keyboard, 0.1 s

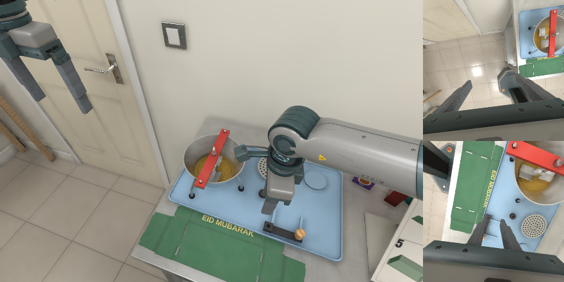R 133 533 274, -1 100 2, 20 -2 98, 39. L -348 312 415, 0 100 0, 94 0 -34, 128. Base. Camera 666, -1 74 67, 100 2 0

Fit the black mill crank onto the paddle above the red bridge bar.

R> d4 f11 s4 e2
